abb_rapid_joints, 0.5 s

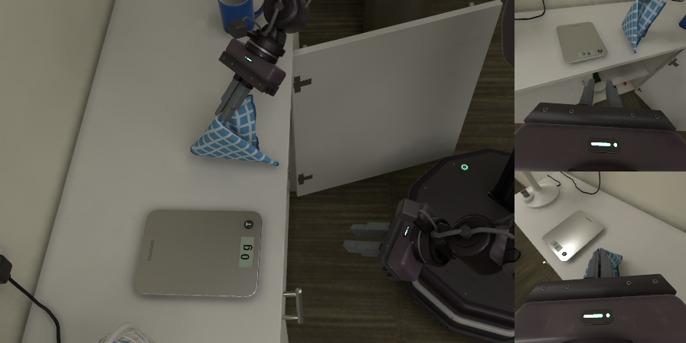R joints 71 96 -78 122 -31 -20 -77, 541 -387 882, 80 3 -60, 3 -100 0, 2. L joints 78 40 -88 103 -32 -1 -102, 542 -59 853, 30 -76 -58, -93 -37 0, 21. Torso joints 586. Camera 898 213 1734, -31 -45 -84, -75 66 -8
T_ROB_R: MoveAbsJ [70.7,96.4,-78.3,122.2,-31.5,-20.4,-76.7], vmax, fine, tool0;
T_ROB_R: g_MoveTo 2.3;
T_ROB_L: MoveAbsJ [78.4,39.8,-88.0,102.8,-32.2,-1.2,-101.6], vmax, fine, tool0;
T_ROB_L: g_MoveTo 20.9;
Set_torso [586.4];

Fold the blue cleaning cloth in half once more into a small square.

T_ROB_R: MoveAbsJ [70.8,96.9,-78.1,122.3,-31.5,-19.6,-76.9], vmax, fine, tool0;
T_ROB_R: g_MoveTo 0.0;
